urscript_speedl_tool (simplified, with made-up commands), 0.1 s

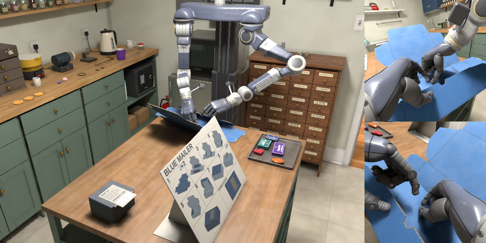R 62 788 1552, 34 94 -6, -18 0 -98, 0, tips 16 37 124, 16 58 125, 7 44 74, -10 40 66, -21 39 59. L 121 744 1568, -58 79 23, 71 35 61, 26, tips 14 -21 123, 15 -80 126, 6 -44 74, -10 -40 66, -22 -39 60. Base. Camera 1685, -1 45 89, 100 2 0

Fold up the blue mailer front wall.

right: speedl(in_tool([0.000, 0.000, 0.000, 0.01, 0.00, 0.03]), a=5)
right: rq_move(230)
right: set_thumb([-0.004, -0.009, -0.003])
right: set_index([0.000, 0.000, 0.000])
right: set_middle([0.000, 0.000, 0.000])
right: set_ring([0.000, 0.000, 0.000])
right: set_little([0.000, 0.000, 0.000])
left: speedl(in_tool([0.001, 0.116, -0.068, -0.32, -0.40, -0.19]), a=5)
left: rq_move(227)
left: set_thumb([0.000, 0.000, 0.000])
left: set_index([0.000, 0.000, 0.000])
left: set_middle([0.000, 0.000, 0.000])
left: set_ring([0.000, 0.000, 0.000])
left: set_little([0.000, 0.000, 0.000])
set_base([0.000, 0.000, 0.00])
